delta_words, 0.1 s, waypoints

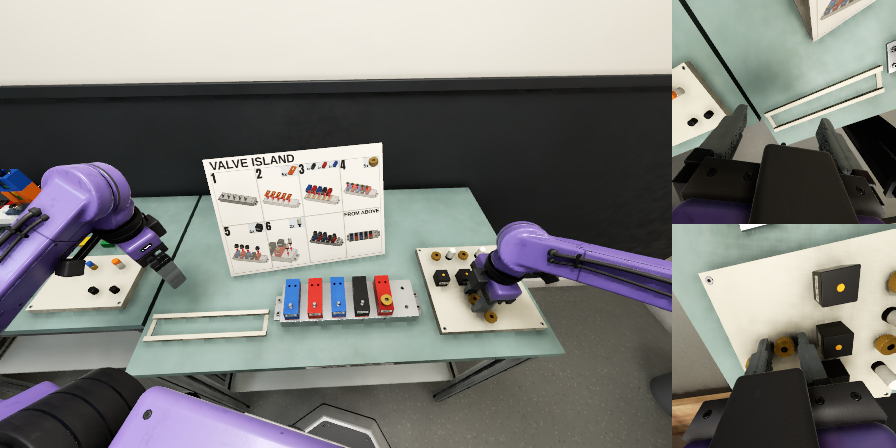R 329 573 269, 0 100 0, -4 0 100, 36. L -359 457 282, 0 100 0, 84 0 -54, 92. Base. Head 14 49. Camera 605, 0 75 66, 100 0 0

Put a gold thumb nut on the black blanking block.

R right 0 close 15 L right 0 B500500500 E499500
